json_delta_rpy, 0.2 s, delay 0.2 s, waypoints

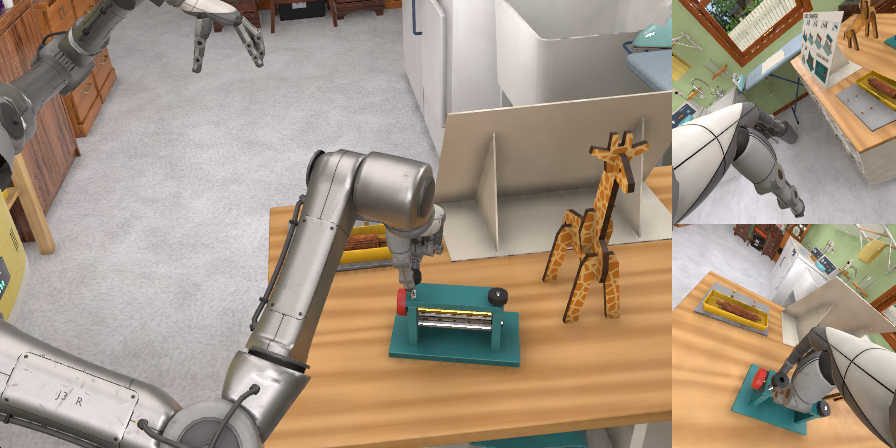R 703 -125 136, 0 0 -100, 49 87 0, 11, tips 16 32 134, 17 71 135, 7 49 67, -11 46 60. L 490 464 266, 0 0 -100, -100 0 0, 104, tips 9 10 133, 25 -112 135, 6 -113 135, -11 -113 131. Camera 510 -903 758, 10 83 -55, 98 -17 -8

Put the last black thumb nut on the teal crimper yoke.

{"right": {"position": {"x": -0.4, "y": -2.0, "z": -6.0}, "grip": 0.00, "thumb": {"thumb_x": -2.0, "thumb_y": 10.3, "thumb_z": -2.9}, "index": {"index_x": 0.8, "index_y": -9.7, "index_z": -2.3}, "middle": {"middle_x": 0.0, "middle_y": -0.8, "middle_z": 0.7}, "ring": {"ring_x": 0.0, "ring_y": -0.8, "ring_z": 0.7}}, "left": {"position": {"x": -0.3, "y": 0.0, "z": 0.1}, "rotation": {"roll": 0.1, "pitch": -0.1, "yaw": 0.0}}}
